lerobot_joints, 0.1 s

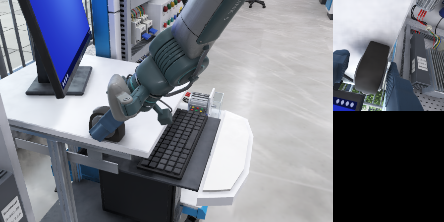R joints -6 43 100 84 24 -115, 703 174 146, 45 45 -77, -71 71 0, 70. Torso joints 105. Camera 192 294 512, 75 -41 -52, -45 -89 4
{"j1.pos": -6.3, "j2.pos": 43.4, "j3.pos": 100.5, "j4.pos": 83.9, "j5.pos": 23.7, "j6.pos": -115.0, "grip.pos": 77, "t1.pos": 105.0}

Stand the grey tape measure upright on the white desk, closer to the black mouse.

{"j1.pos": -5.8, "j2.pos": 43.8, "j3.pos": 99.8, "j4.pos": 82.6, "j5.pos": 24.0, "j6.pos": -113.9, "grip.pos": 33, "t1.pos": 105.0}
